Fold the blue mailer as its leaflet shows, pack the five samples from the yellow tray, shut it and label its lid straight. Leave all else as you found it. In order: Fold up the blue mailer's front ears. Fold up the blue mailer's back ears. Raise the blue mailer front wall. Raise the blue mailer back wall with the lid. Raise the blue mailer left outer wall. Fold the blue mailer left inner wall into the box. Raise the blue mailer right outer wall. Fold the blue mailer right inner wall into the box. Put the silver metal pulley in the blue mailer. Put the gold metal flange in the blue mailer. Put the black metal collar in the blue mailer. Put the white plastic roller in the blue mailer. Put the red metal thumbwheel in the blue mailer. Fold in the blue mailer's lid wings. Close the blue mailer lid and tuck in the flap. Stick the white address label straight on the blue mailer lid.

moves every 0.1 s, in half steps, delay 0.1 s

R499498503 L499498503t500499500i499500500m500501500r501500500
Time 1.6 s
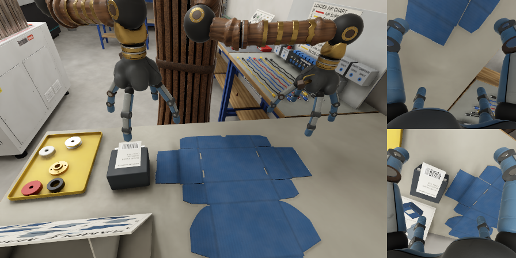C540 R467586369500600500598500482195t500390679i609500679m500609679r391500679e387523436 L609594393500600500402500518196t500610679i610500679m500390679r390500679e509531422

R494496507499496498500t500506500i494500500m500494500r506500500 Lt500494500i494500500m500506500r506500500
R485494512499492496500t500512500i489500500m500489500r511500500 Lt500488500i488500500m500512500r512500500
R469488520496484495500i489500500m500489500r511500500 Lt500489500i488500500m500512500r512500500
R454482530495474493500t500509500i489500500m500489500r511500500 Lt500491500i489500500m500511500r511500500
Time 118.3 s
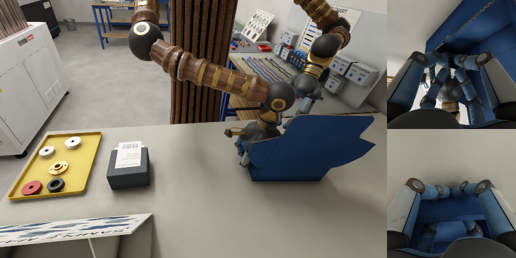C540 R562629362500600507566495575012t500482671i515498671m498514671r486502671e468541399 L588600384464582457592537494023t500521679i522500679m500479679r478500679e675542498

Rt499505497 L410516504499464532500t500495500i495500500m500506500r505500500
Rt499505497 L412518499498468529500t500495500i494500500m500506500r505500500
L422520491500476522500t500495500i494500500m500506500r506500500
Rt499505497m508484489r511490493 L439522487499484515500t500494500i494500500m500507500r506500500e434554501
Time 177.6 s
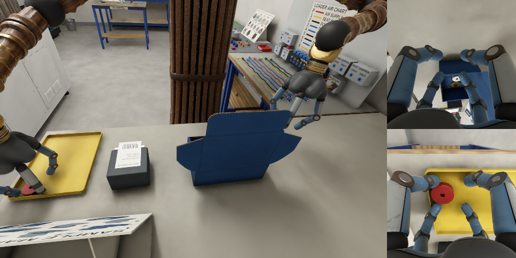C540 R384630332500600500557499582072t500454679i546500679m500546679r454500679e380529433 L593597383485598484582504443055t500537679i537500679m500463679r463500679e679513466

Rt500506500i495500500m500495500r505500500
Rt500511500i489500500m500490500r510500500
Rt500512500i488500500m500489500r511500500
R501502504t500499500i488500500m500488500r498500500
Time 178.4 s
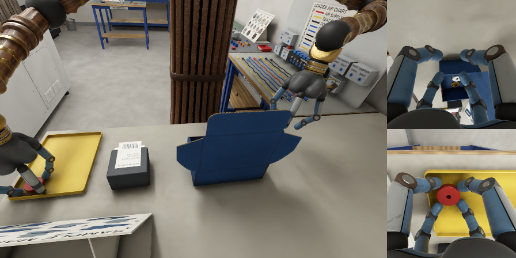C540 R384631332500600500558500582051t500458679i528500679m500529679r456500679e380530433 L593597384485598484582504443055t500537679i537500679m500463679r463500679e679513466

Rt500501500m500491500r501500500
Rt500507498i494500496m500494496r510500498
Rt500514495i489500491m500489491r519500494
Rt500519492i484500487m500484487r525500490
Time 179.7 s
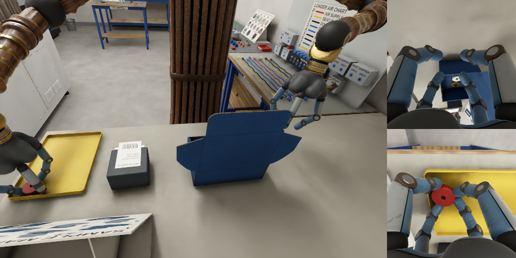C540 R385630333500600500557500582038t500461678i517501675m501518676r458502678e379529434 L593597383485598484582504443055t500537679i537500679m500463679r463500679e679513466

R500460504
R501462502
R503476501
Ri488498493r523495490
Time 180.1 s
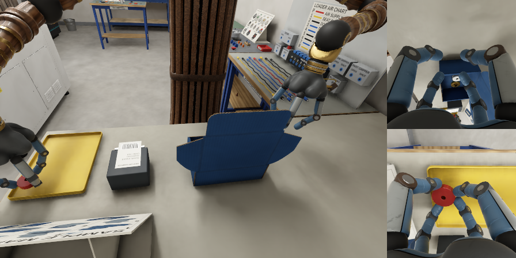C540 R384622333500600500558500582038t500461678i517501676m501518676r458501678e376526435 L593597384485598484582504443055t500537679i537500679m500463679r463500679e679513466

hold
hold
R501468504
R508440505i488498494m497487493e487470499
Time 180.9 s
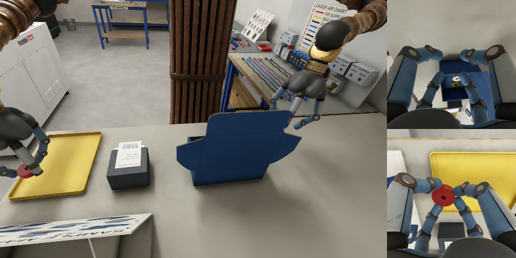C540 R392610335500600499557501582038t500461678i517501676m501518676r458501678e373522437 L593597384485598484582504443055t500537679i537500679m500463679r463500679e679513466

R604472520499500498500e508498486
R602472521t500517493i489497494m496488493r524494490e511502485
R603472523e516504479
R605472522500498500500e520504473
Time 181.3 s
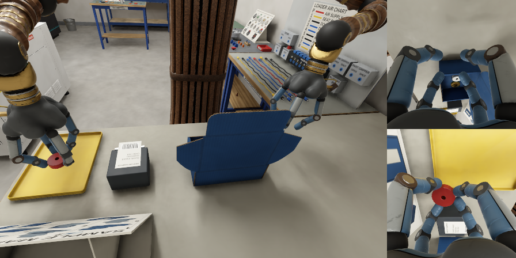C540 R414603339500600499558501582038t500461678i517501676m501518676r458501678e373521436 L593597383485598484582504443055t500537679i537500679m500463679r463500679e679513466

R602472521e523504470
R602474521499500498500e524502467
R602478521
R602480521
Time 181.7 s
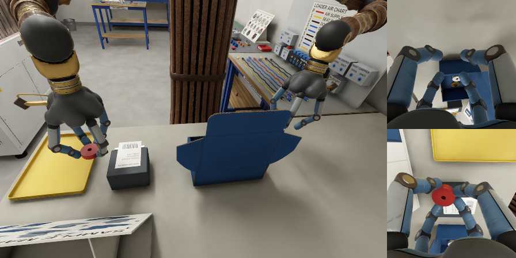C540 R436597344500600498557502582038t500461678i517501676m500518676r458501678e377522431 L593597384485598484582504443055t500537679i537500679m500463679r463500679e679513466

R603486523
R603490523499498498500t500517492i490497494m496489494r524494489
R602494521e544508458
R602498521e549508456
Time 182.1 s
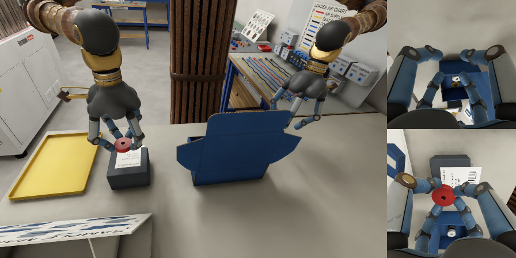C540 R459594348500600497557502582038t500461678i517501676m500518676r458501678e384524424 L593597384485598484582504443055t500537679i537500679m500463679r463500679e679513466

R603504523e554514456
R603510523e559518458
R602512521497500499500e562518460
R602512521i491497495r525494489e566518460
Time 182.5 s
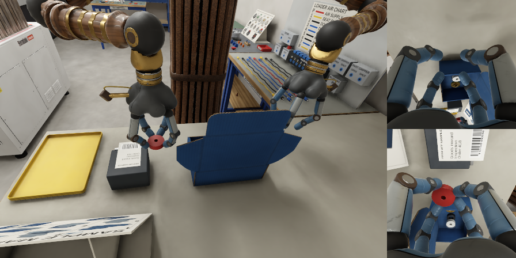C540 R482596353500600497557502582038t500461678i517501676m500518676r458501678e396527415 L593597384485598484582504443055t500537679i537500679m500463679r463500679e679513466

R603514523e569518461
R603512523497498499500
R601512524m496490495
R600514522
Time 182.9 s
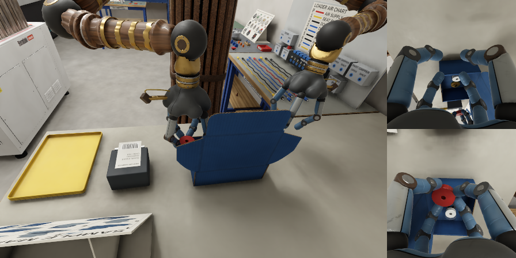C540 R505599357500600496556503583038t500461678i517501676m500518676r458501678e411530406 L593597384485598484582504443055t500537679i537500679m500463679r463500679e679513466

R593520520
R580528519
R554546514e548518492
R526564505t500518492i492496496r525494488
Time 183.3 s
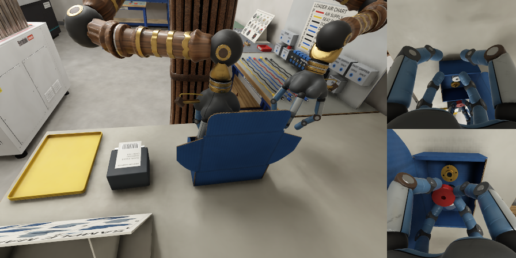C540 R525604362500600496556503583038t500461678i517501676m500519676r458501678e427534401 L593597384484598484582504443055t500537679i537500679m500463679r463500679e679513466

R503572501497500497500
R494572500
R492562501
R494548502t500513494i493497496m497492496r519496492
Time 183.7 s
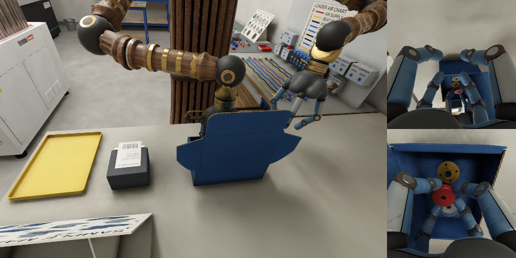C540 R529619362501600495556504583038t500461678i517501676m500519676r458501677e431540403 L593597384484598484582504443055t500537679i537500679m500463679r463500679e679513466

R496524501t500505498i498499499m499497499r507498498
R498506501t500499500i501500500m500501500r499500500
R499498503500500500500t500499500i501500500r499500500
Rt500498500i502500500m500502500r499500500
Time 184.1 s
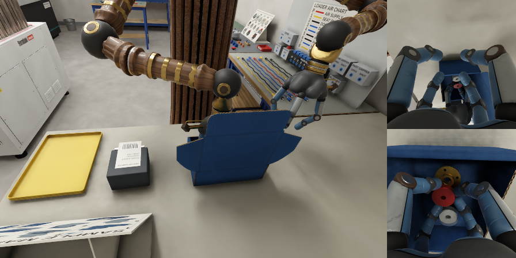C540 R529626362501600495556504583040t500460678i518501677m501519677r456501678e432543405 L593597384484598484582504443055t500537679i537500679m500463679r463500679e679513466

Rt500498500i503500500m500503500r499500500
Rt500494500i508500500m500508500r495499500
Rt500492500i518499501m500517501r491499500
Rt500494501i523499502m499522502r492499501
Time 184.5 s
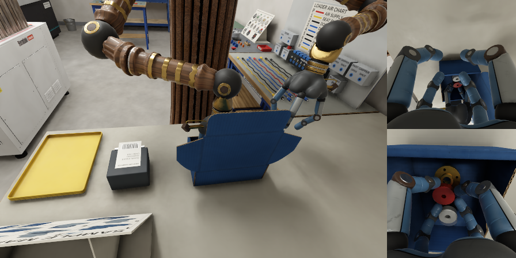C540 R529626362501600495556504583047t500456678i521501676m501523677r454501678e432543405 L593597384484598484582504443055t500537679i537500679m500463679r463500679e679513466

Rt500499501i519499503r496499501
Rt500502500i512500501m500511501r501499500
Rt500504500i505500501r503500500
Rm500502500r504500500
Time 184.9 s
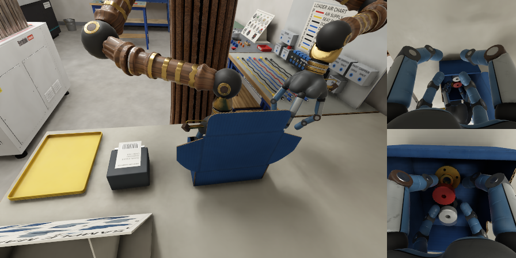C540 R529626362501600495556504583072t500452679i543500679m500543679r447500679e432543405 L593597384484598484582504443055t500537679i537500679m500463679r463500679e679513466

Ri501500500r505500500
Ri501500500r505500500
hold
hold
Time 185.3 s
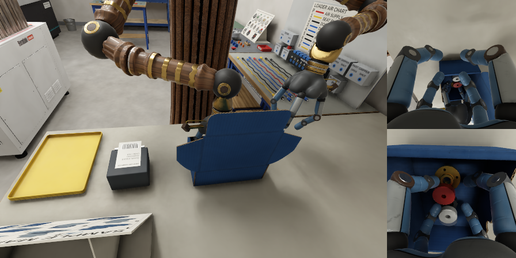C540 R529626362501600495556504583071t500455679i545500679m500545679r454500679e432543405 L593597384484598484582504443055t500537679i537500679m500463679r463500679e679513466

R496500501
R494500500
hold
hold
hold
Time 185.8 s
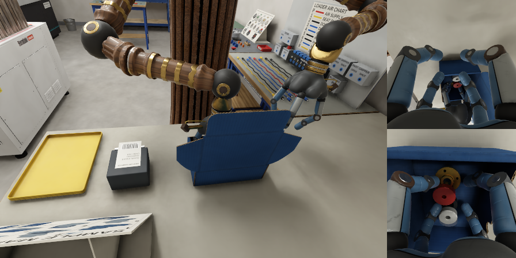C540 R528626362501600495556504583071t500455679i546500679m500545679r454500679e431543405 L593597384484598484582504443055t500537679i537500679m500463679r463500679e679513466

R499484503
R500464504
R501438504e498472484
R501418504t500503500i497500500m500498500r502500500e494462479
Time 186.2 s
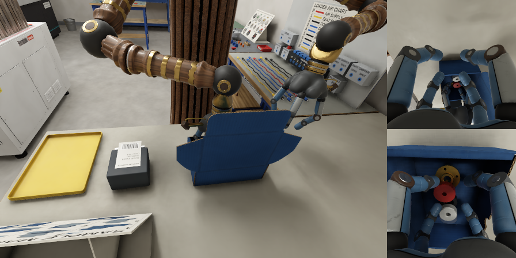C540 R528622362501600495556504583071t500455679i546500679m500545679r454500679e431542404 L593597384484598484582504443055t500537679i537500679m500463679r463500679e679513466

R492410507499502498500t500505500i495500500m500495500r504500500
R476412511500506496500t500505500i495500500r504500500
R454420513501510491500t500505500i495500500m500495500r504500500
R437430515499514487500t500504500i495500500m500495500r504500500
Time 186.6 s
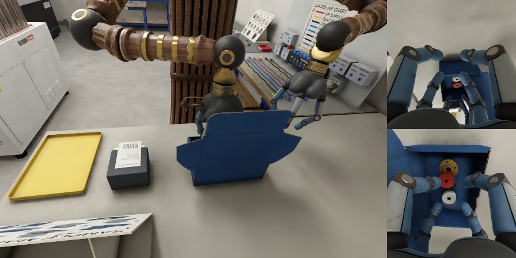C540 R527604363503600494558503581063t500459679i542500679m500542679r457500679e426535402 L593597384484597484582504443055t500537679i537500679m500463679r463500679e679513466

R425440518501516485500r504500500
R425446518501516485500t500502499i497500499m500497499r503500499e420502548
R441460514500512489500t500506498i492500497m500492497r508500497
R463476510502508493500t500500501i499500500m500500501r501500500
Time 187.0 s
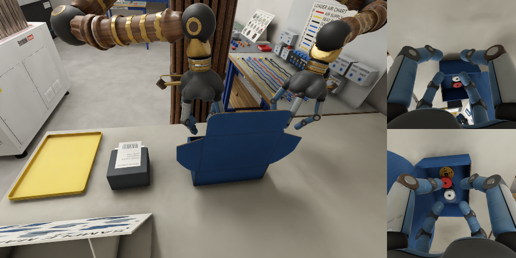C540 R513590366513599492567497574055t500463679i537500679m500537679r461500678e408535411 L593597384484597484582504443055t500537679i537500679m500463679r463500679e679513466

R482490505t500499501i501500501m500501501r500500501
hold
hold
R499498503m500501500
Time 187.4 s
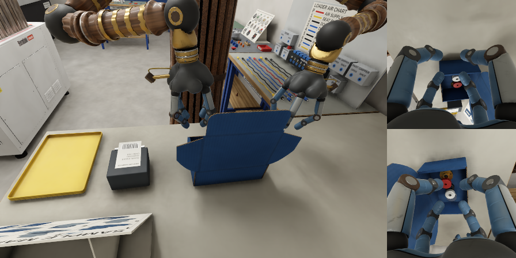C540 R508587367516598492569495572053t500463679i536500679m500536679r463500678e403536415 L593597384484598484582504443055t500537679i537500679m500463679r463500679e679513466

Ri501500500 B499500500
B490500500
B475500500
B463500500
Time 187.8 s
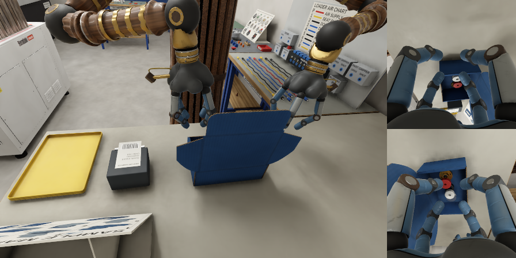C540 R508587368515599493569494572054t500463679i537500679m500537679r463500679e403535416 L593597384484598485582504443055t500537679i537500679m500463679r463500679e679513467

B461500500
B469500500
B485500500
hold
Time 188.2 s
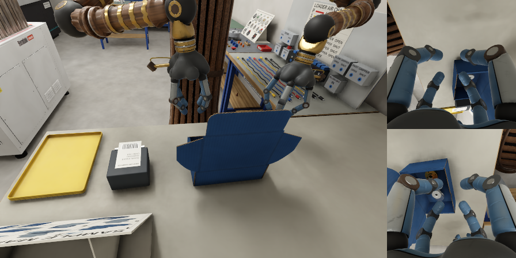C540 R506586386516598492569495572054t500463679i537500679m500537679r463500679e401535431 L591596402485597483582503443055t500537679i537500679m500463679r463500679e678513483

hold
hold
L497494510500500500500
hold
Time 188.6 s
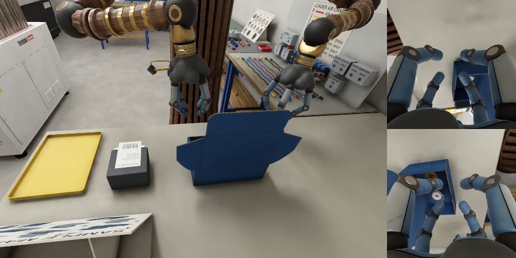C540 R506588382515599493569494572054t500463679i537500679m500537679r463500679e401536431 L591598399484598485582504443055t500537679i537500679m500463679r463500679e677513482

hold
hold
hold
hold
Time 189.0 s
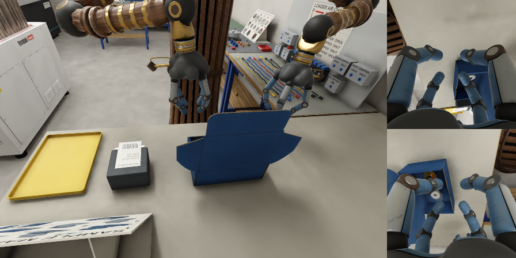C540 R506587385516598492569495572054t500463679i537500679m500537679r463500679e401535432 L591597402484597484582504444055t500537679i537500679m500463679r463500679e678513483

R498492488501500497500 L496490489501500502500
R495480476500498496500 L493476477501500504500
R490468452502498493500 L489460453502502506500
R488460430505496490500 L484448429504502509500
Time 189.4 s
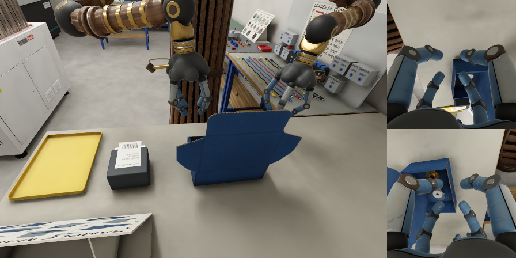C540 R506585381517598493569493572054t500463679i537500679m500537679r463500679e401535431 L591595398483597485582506444055t500537679i537500679m500463679r463500679e677512481

R490452416506496487500 L481442417504502511500
R490450412505496485500 L482438413502502512500
R488450412503496486500e517466470 L482436413502502512500e468476437
R489448414503496486500e520462469 L483436416504502511500e463474435
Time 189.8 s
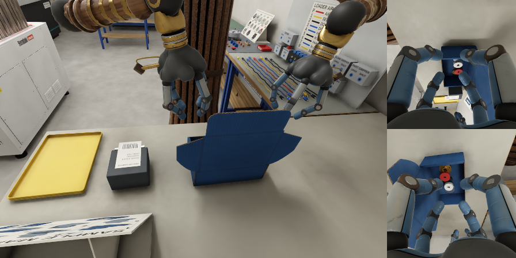C540 R504576364526597498565484574054t500463679i537500679m500537679r463500679e404529426 L587583380475596488581514443055t500537679i537500679m500463679r463500679e672508469

R487448415503498486500e528462466 L483436416502502512500e458480435
R490452416503498486500e534464466 L483436415502502512500e454482436
R491466424502498489500 L484438418502500512500e450484436
R492486439501498491500 L491446426502500512500e453486443
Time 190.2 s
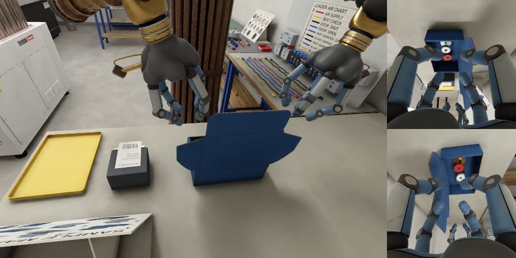C540 R503565344536593503561474575054t500463679i537500679m500537679r463500679e409520419 L583569361466594493578523442055t500537679i537500679m500463679r463500679e664503455

R495520464499498498500 L517474459503500507500e477492474
R499544485 L540500491
R501546502 L540520510
R500532506499502503500 L522534513499500498500
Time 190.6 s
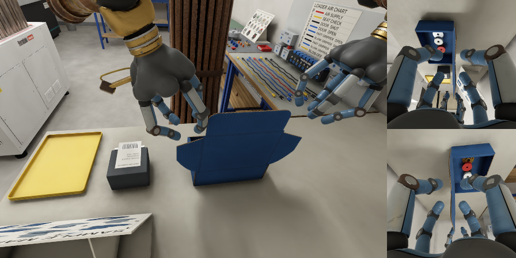C540 R502568334538592505559471575054t500463679i537500679m500537679r463500679e414519416 L586563351461592495576529442055t500537679i537500679m500463679r463500679e659501450

R500518504499500503500 L484538497
L454534479500500496500
L450526476e457506461
L465514486e470500473
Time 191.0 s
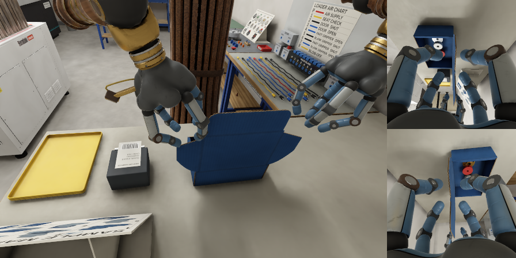C540 R502573335537593505559472576054t500463679i537500679m500537679r463500679e415521416 L585571350462592495576528442055t500537679i537500679m500463679r463500679e656505448

L485504495
L497498503
hold
hold
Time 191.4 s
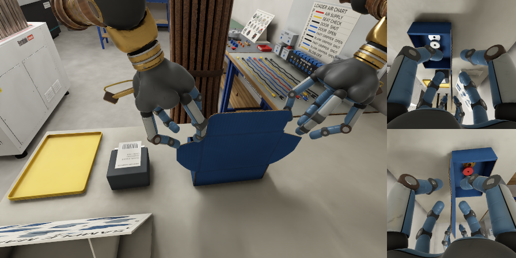C540 R502573335537593505559472576054t500463679i537500679m500537679r463500679e415521416 L580573347463593495577528442055t500537679i537500679m500463679r463500679e653505445

hold
hold
R500512500500496506500 L496512501500500496500
R500524500500492511500 L497524503502500489500
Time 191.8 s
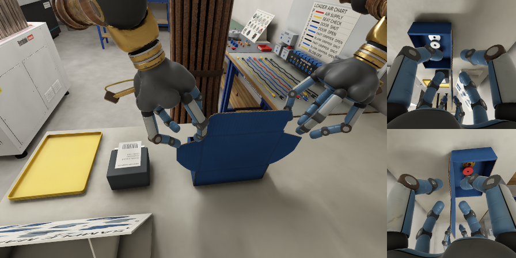C540 R502573335537593505559472576054t500463679i537500679m500537679r463500679e415521416 L580573347463593495577528442055t500537679i537500679m500463679r463500679e653505445

R502536499500492511500 L497536503502500489500
R500542500499494509500 L499542503503500490500
R501546502498496507500 L497544503e480512486
R500540504e514508497 L497540503
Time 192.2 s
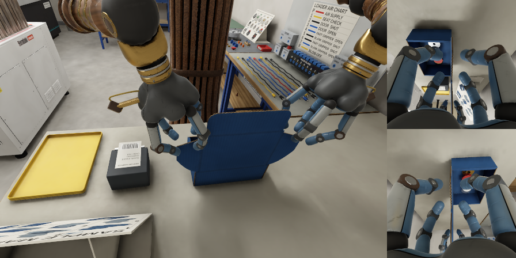C540 R502581334530595507557477579054t500463679i537500679m500537679r463500679e419521415 L580581347470595497579523443055t500537679i537500679m500463679r463500679e650506443

R500522504 L500522504
R497504503 L500506504
L501498502499500498500
Rt500503500i497500500m500497500r502500500 Lt500497500i497500500m500503500r503500500
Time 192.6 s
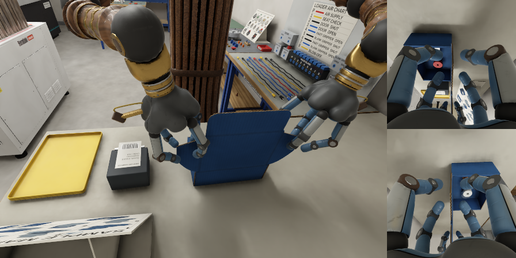C540 R502587334528596506557478579054t500463679i537500679m500537679r463500679e420523415 L580587348470595497579523443055t500537679i537500679m500463679r463500679e649508443

Rt500505500i495500500m500495500r504500500 Lt500495500i495500500m500505500r505500500
Rt500505500 Lt500495500i495500500m500505500
Rt500505500i495500500m500495500r504500500 Lt500495500i495500500m500506500r505500500
Rt500505500i495500500m500495500r504500500 Lt500495500i495500500m500506500r505500500
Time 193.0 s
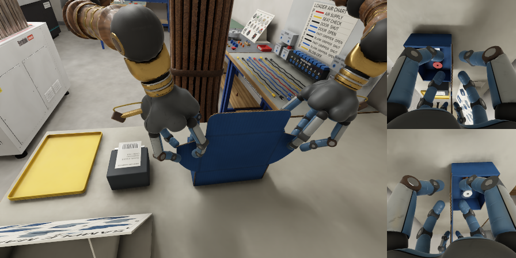C540 R502587334528596506557478579047t500467679i534500679m500534679r466500679e419523415 L580587347471596497579522443047t500533679i533500679m500467679r467500679e649508442

Rt500505500i495500500m500495500r504500500 Lt500495500i495500500m500506500r505500500
Rt500505500i495500500m500495500r505500500 Lt500495500i494500500m500506500r505500500
Rt500505500i495500500m500495500r505500500 Lt500495500i494500500m500506500r505500500
Rt500505500i495500500m500495500r505500500 Lt500495500i494500500m500506500r505500500
